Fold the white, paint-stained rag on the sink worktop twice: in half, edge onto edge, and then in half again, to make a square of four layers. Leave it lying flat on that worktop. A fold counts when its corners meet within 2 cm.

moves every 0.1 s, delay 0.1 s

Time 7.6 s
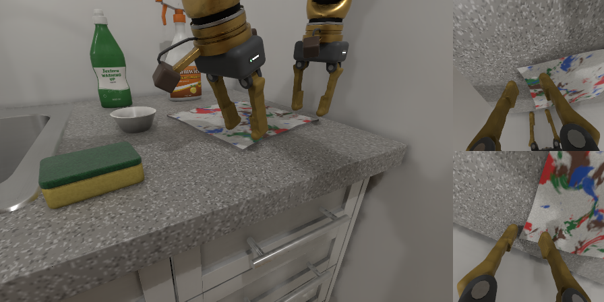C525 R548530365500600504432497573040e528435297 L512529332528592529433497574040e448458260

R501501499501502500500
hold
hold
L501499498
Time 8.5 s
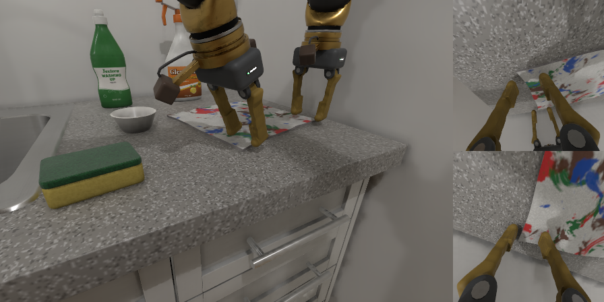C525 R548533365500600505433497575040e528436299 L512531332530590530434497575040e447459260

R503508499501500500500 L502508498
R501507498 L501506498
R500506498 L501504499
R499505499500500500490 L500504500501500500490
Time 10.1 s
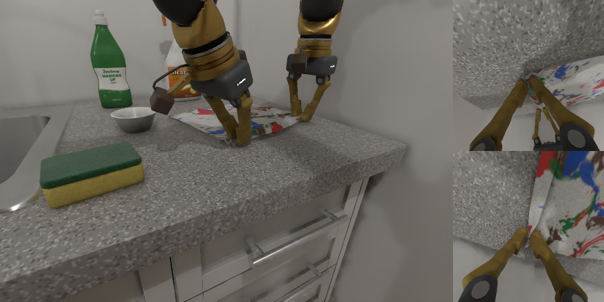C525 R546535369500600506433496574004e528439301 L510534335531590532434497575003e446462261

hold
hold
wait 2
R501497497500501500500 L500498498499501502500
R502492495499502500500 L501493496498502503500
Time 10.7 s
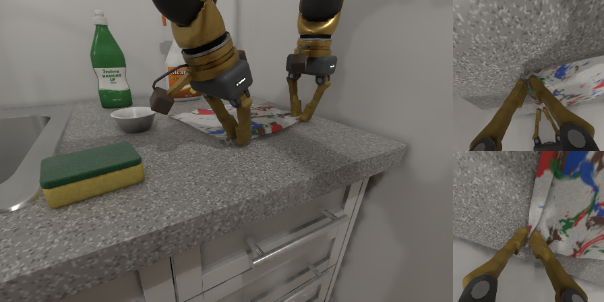C525 R546535369500600506433496574004e528439301 L510534335531590531434497575003e446462261

R504481488499504500500 L503484491496504504500
R507470479498506500500 L504475484495505506500
R511462467499507500500 L505466474494507507500
R513460456498508500500 L507463466494507507500
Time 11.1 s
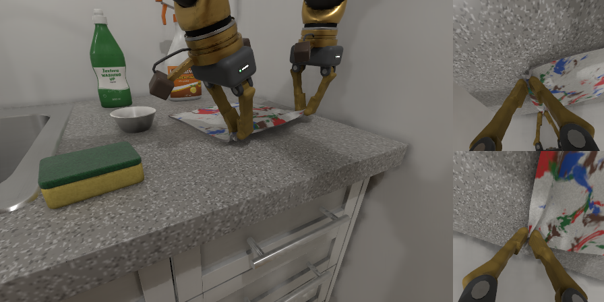C525 R547528364500600504437497578004e527433296 L511528332528593526438497578003e448458260

R515463446498508500500e489477472 L509465459494508507500e500483496
R516468440497508500500e494474470 L510469455494507507500e500484495
R518473436497508500500e501471470 L510474452493507507500e500487496
R520477437497508500500e512469471 L509479452493507508500e501488496
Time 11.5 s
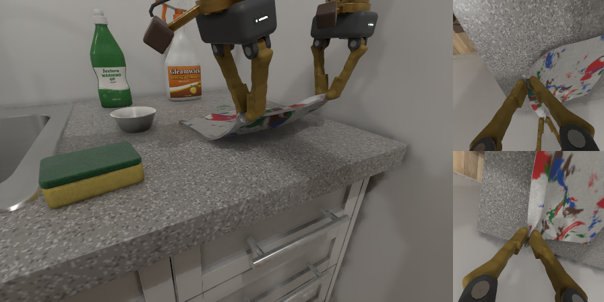C525 R552517347501600503444498583004e526421284 L513518320523596518444498583003e448449258

R518484443497508500500e511475476 L509486456493507507500
R515490451498507500500e506485483 L508491461494507507500
R511495462498506500500 L505495471495506505500
R508497473 L503496480497504504500
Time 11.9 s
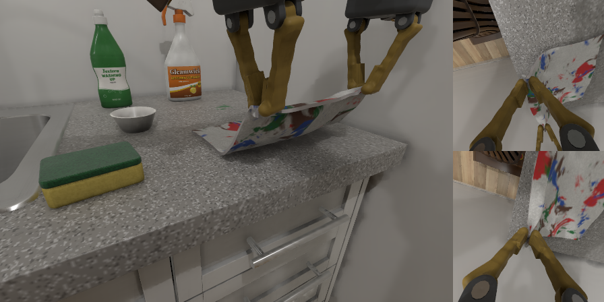C525 R557514332501600501451499587004e530412274 L516514308516598510450499587003e449444256

L501498488
R503499491499501500500 L501498493499501501500
hold
hold
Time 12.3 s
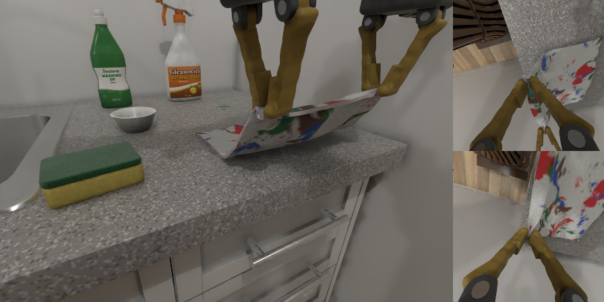C525 R558513328501600500452500588004e530411272 L516514305515599508452500588003e449443255

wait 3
R502499498 L501499498
L501499497
hold
hold
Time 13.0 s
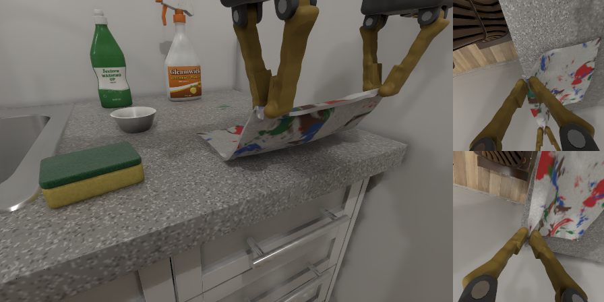C525 R558513328501600500452501588004e530411272 L516514305515599508452500588003e449443255

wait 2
R499498503 L497498503501501500500
R495498509 L494498509502501499500
R489499521499501500500e497515522 L488499520503501497500
R482501532e498520530 L483501530504501496500
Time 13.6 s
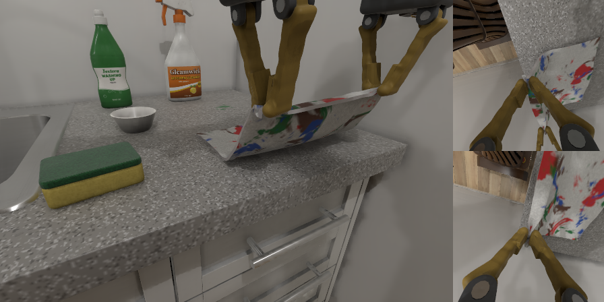C525 R557513329501600500452501588004e530412273 L515514306515598509453499588003e448443255

R478506543 L477505539505501495500
R477511549 L474510545505501495500
R477520548500501500500 L473517545506501495500
R480526544500501500500 L475523543506501495500e494543512
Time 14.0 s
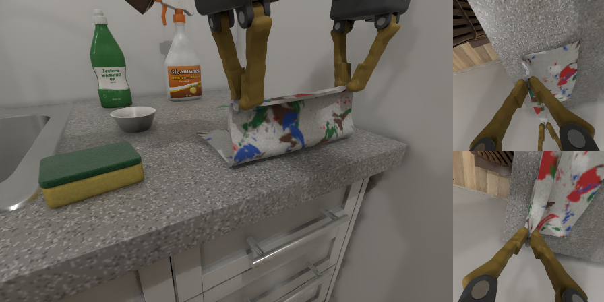C525 R551515342501600498453502588004e530417282 L508515318521597513454498589003e444449257

R484531535500501500500 L480527536506501495500
R487531526500501500500 L484528529506501495500
R490529517500501500500 L489526520506501495500
R493525510500501500500 L492523512506501496500
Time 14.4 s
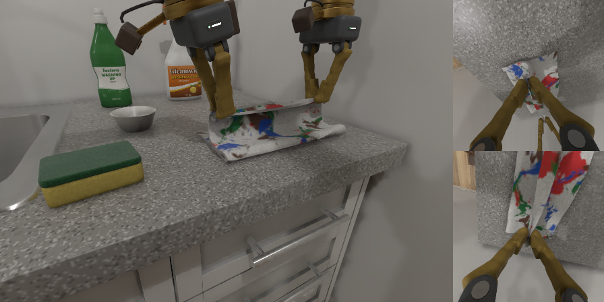C525 R545524353501600497454503589004e529426291 L502523330526595518455496589003e442458259

R496519506 L495517506505501496500
R498513503 L498512502
hold
L500503498
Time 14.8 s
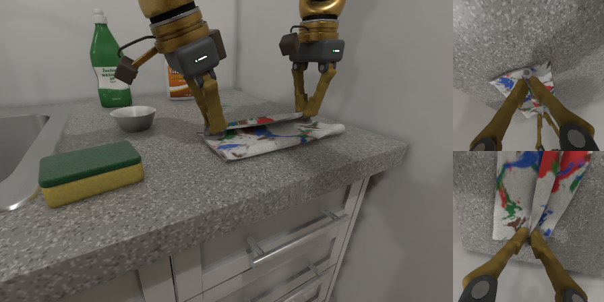C525 R543530356501600497455503589004e528430294 L500529333530593522455494589003e440462259

hold
hold
hold
hold
hold
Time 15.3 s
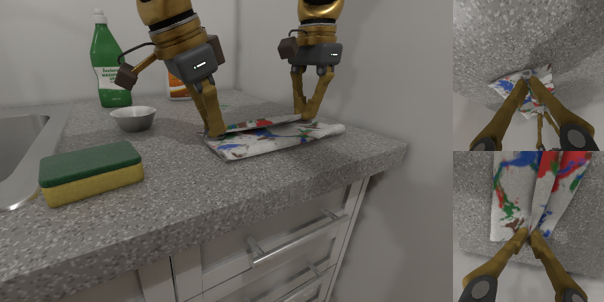C525 R543530356501600497455503589004e528430294 L500530333531593522455493589003e440462259

hold
R501499498500500500515 L501498498500500500514
R501499498500500500514
hold
hold
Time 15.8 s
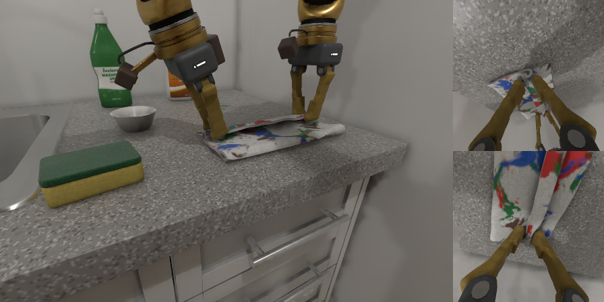C525 R543530356501600497455503589018e528430294 L500529333531593522455494589017e440462259

R499499500500500500509 L500499499501500500509
R497497505 L498498504
R495495511500500500512 L495496509501500500506
R493493515 L493492513
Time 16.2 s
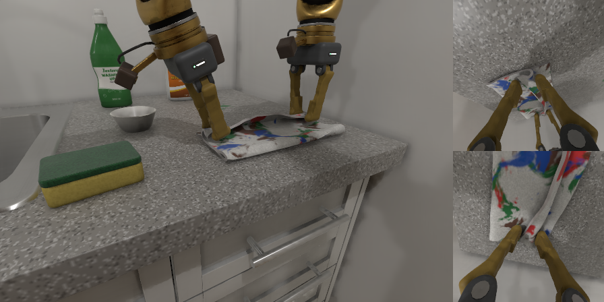C525 R542530358501600497455504589033e528431295 L499529335531592523455493589032e440462260

R493490517500500500505 L492488515500500500505
R493486516 L492483514
R494481514501497500508 L492477510500500500522
R497478508501487501500 L493469502
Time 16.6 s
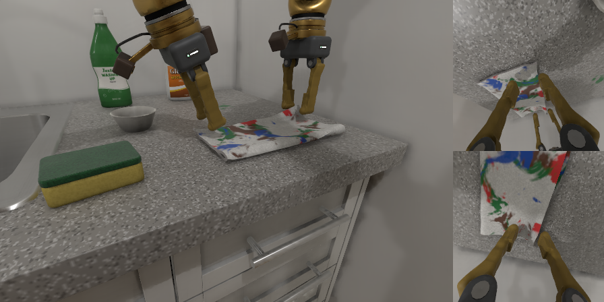C525 R540526363502600496454504589046e528433296 L497525340531592522455494589047e443463260

R501476500502475503500 L493462489e495493498
R508474492502460504500 L488458474
R514477484503449505500e524481499 L481460458
R519486478503442506500e531481500 L475465445
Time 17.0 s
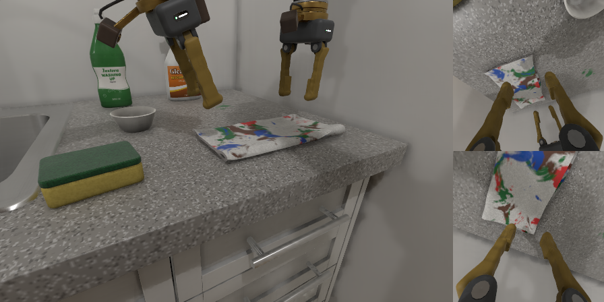C525 R541519363499600499427500569046e533426294 L493514335531592523455493589059e436455257

R521500476503440506500 L472471436
R520514478503439506500 L472475431
R515524483504439506500 L473479430
R510529489504440506500 L476482435e457487464
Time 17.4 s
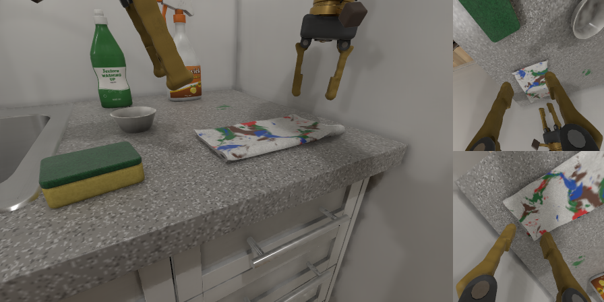C525 R547522356493600499401493511046e547419293 L485505316531592524455492589059e419444245

R506527493503446506500 L480485444e466493470
R504520496503457505500 L485489458e475500479
R502513498502470503500 L490493471e484504488
R501506498502482502500
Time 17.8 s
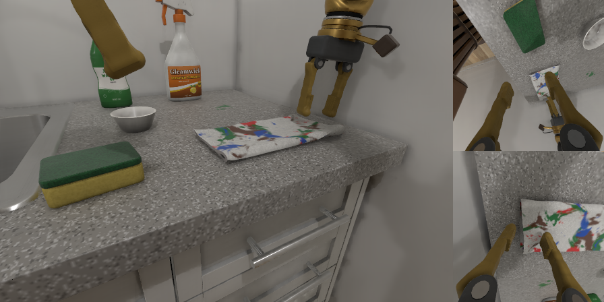C525 R548529355488599497409488461046e558421298 L479502301531592523455493589059e409440234

L498498491
hold
hold
hold
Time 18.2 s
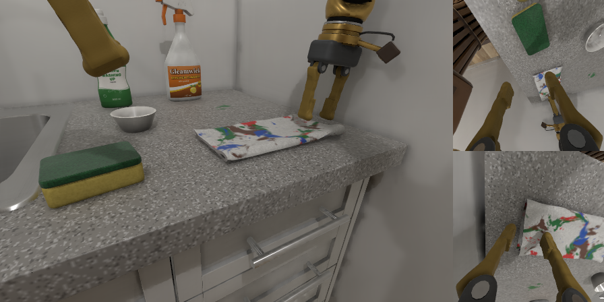C525 R548530355488599497412488454046e559421298 L479501299531592522455493589059e408440233

hold
R500501499499500499500
R499504502497499498500
R497508503496497497500
R496510504495497497500
R496511503496497498500
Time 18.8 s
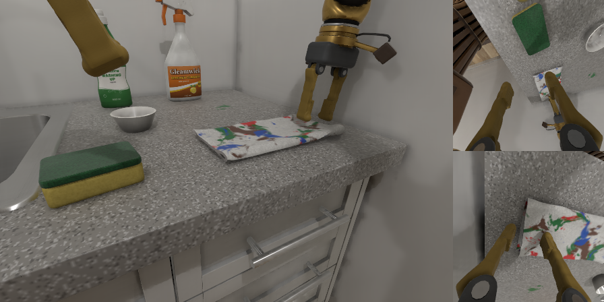C525 R548531356490599494412488453046e557424300 L479501299531592522455493589059e408440233

R498510501497498499500
R499508500
R500506498
R498505498500500500488
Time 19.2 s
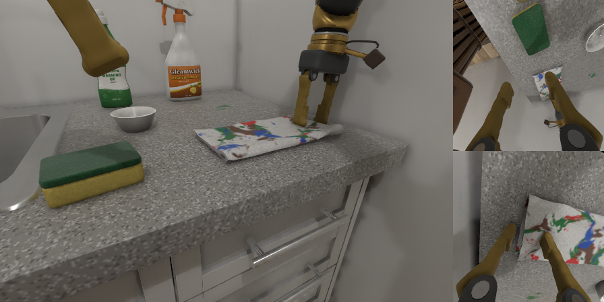C525 R547534357491599491413488452046e556427302 L479501299531592522455493589059e408440234

R497503497
R494502495499500501477
R492501494
R494501494499500500490
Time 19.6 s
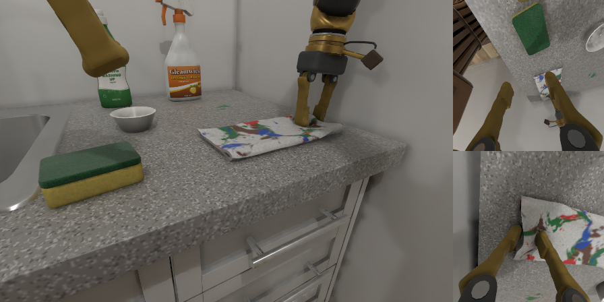C525 R546534356492599491413488451023e555427302 L479501299531592522455493589059e408440233

R494501494500500500500
R495502494500500500493
R494501494500500500494
R495502495
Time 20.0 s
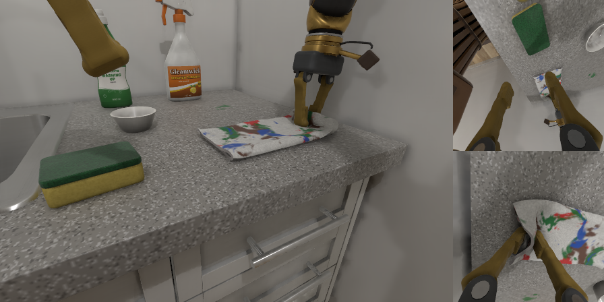C525 R543534355491599491413488451008e554426302 L479501299531592522455493589059e408440233

hold
hold
R500501497
hold
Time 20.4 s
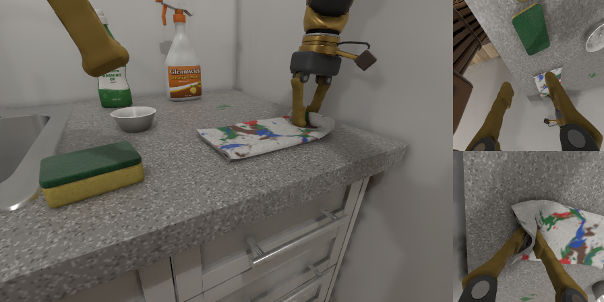C525 R542534355492599491413488451008e553426301 L479501299531592522455493589059e408440233

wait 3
R500494498
R499488497501500499500
R495475494502500499500
R489463491502500498500
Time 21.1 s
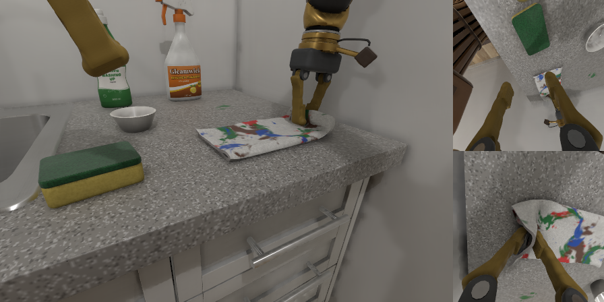C525 R542532354492599491413489451007e552424299 L479501299531592522455493589059e408440233

R479452486503500498500
R469449480503500497500
R458457475
R450470469502500498500
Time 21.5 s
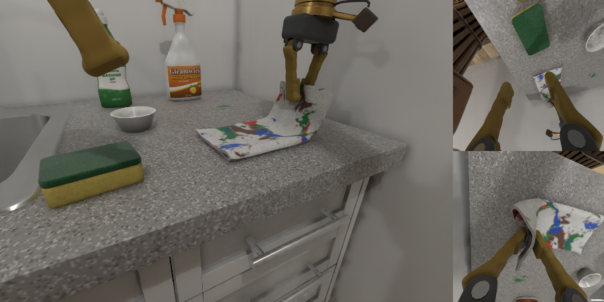C525 R533517350495600495413493451006e547415289 L479501299531592522455493589059e408440233

R445488467502500498500
R444504466502500498500
R449519468502500497500
R457528471503500498500
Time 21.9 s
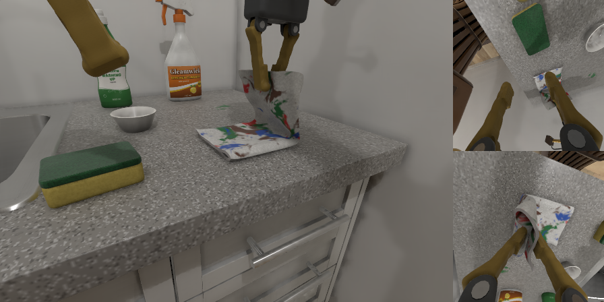C525 R517516340497600497413496451006e535413280 L479501299531592522455493589059e408440233

R467533477502500498500
R477532483502500499500
R485526489502499499500e474525512
R491519493
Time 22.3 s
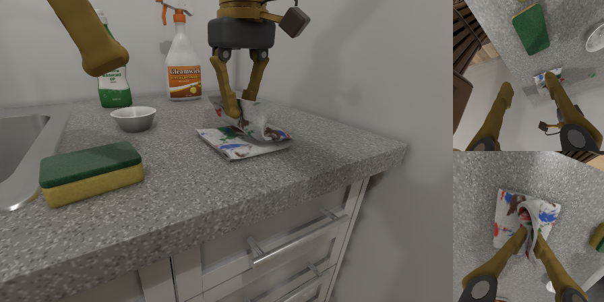C525 R508526334500600499413499451006e527417279 L479501299531592522455493589059e408440233

hold
hold
hold
hold
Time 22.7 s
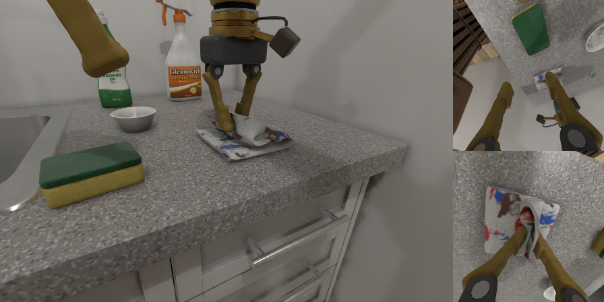C525 R506529334500600500413500450006e524419279 L479501299531592522455493589059e408440233

hold
R501499499500500500513
hold
hold
hold
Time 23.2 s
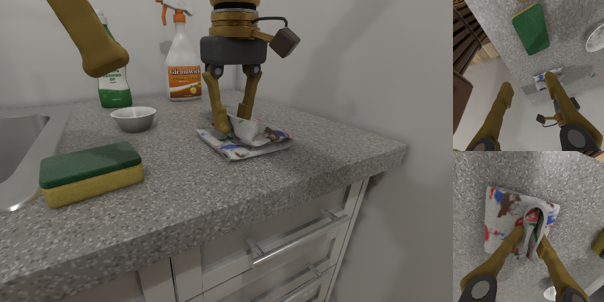C525 R506529334500600500413500450019e524419279 L479501299531592522455493589059e408440233

R498499497500500500507
R492498494
R486495491500500500506e494510507
R482492489e496508506
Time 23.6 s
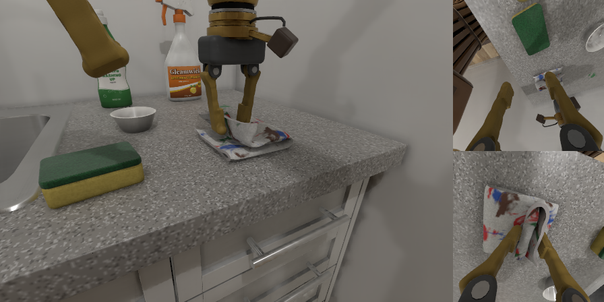C525 R505529333500600500413500450033e524419278 L479501299531592522455493589059e408440233

R481487488500501500505e497506505
R483483489e497504503
R486477491500500500522e499501501
R492469493
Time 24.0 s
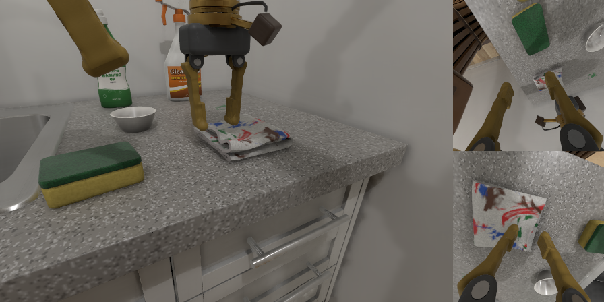C525 R499524330501600500413500451048e524416275 L479501299531592522455493589059e408440233

R500463493
R508457490
R514455486
R518456481
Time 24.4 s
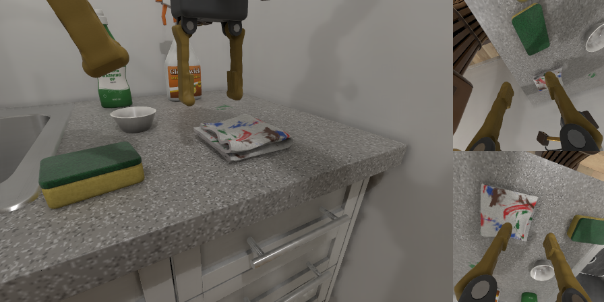C525 R500512328500600500413500450060e529410269 L479501299531592522455493589059e408440233

R519462480
R517472481
R513482486
R508490492500500500500
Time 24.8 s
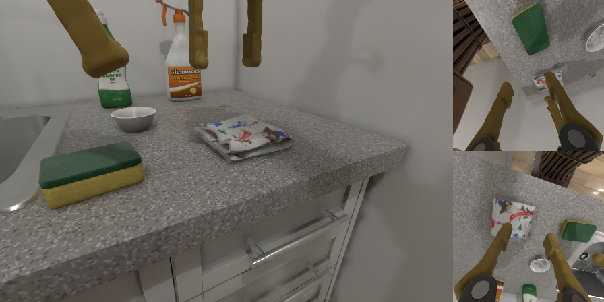C525 R505503322500600500413500450060e534404261 L479501299531592522455493589059e408440233

hold
hold
R501499498
hold
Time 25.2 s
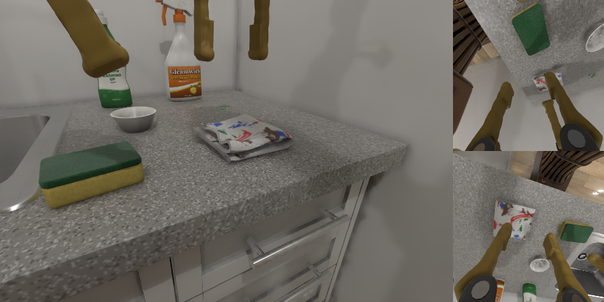C525 R506502322500600500413500450060e535404260 L479501299531592522455493589059e408440233

hold
hold
hold
hold
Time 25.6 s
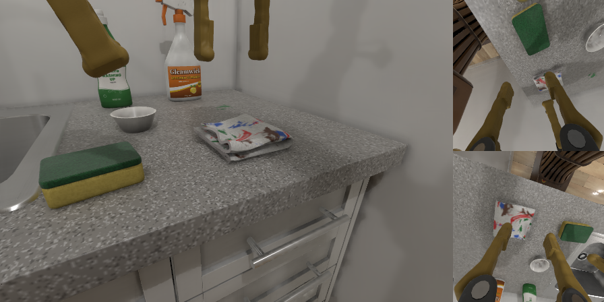C525 R506502322500600500413500450060e535404260 L479501299531592522455493589059e408440233

hold
hold
hold
hold
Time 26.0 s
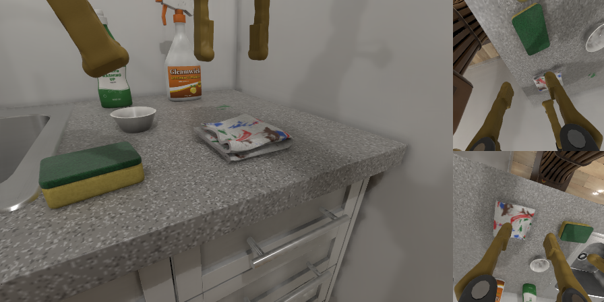C525 R506502322500600500413500450060e535404260 L479501299531592522455493589059e408440233

done
